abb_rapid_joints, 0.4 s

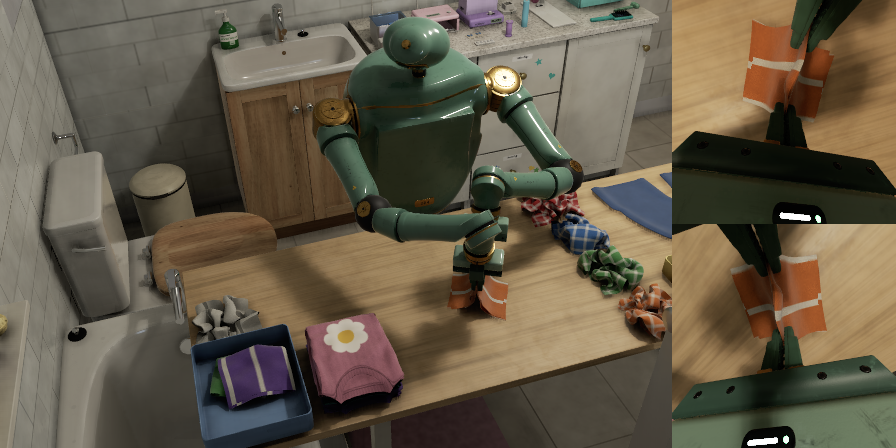R joints 80 0 -50 58 116 -143 -47, 577 -24 78, -17 11 -98, 50 87 1, 4. L joints 74 17 -65 106 100 -126 90, 501 21 73, 22 -13 -97, -49 -87 0, 4. Torso joints 239. Base. Camera 1690 -587 1243, -77 16 -62, 26 96 -7
T_ROB_R: MoveAbsJ [79.7,0.3,-49.8,58.4,116.1,-143.1,-47.0], vmax, fine, tool0;
T_ROB_R: g_MoveTo 4.0;
T_ROB_L: MoveAbsJ [73.6,17.2,-64.7,106.0,99.5,-126.2,90.4], vmax, fine, tool0;
T_ROB_L: g_MoveTo 3.7;
Set_torso [238.7];
Set_base [0.0,0.0,0.0];

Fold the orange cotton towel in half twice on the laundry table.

T_ROB_R: MoveAbsJ [84.8,2.8,-54.5,60.3,124.3,-142.7,-40.1], vmax, fine, tool0;
T_ROB_R: g_MoveTo 4.3;
T_ROB_L: MoveAbsJ [77.9,17.3,-63.1,106.3,106.7,-129.2,89.5], vmax, fine, tool0;
T_ROB_L: g_MoveTo 4.1;
Set_base [0.1,0.0,0.0];
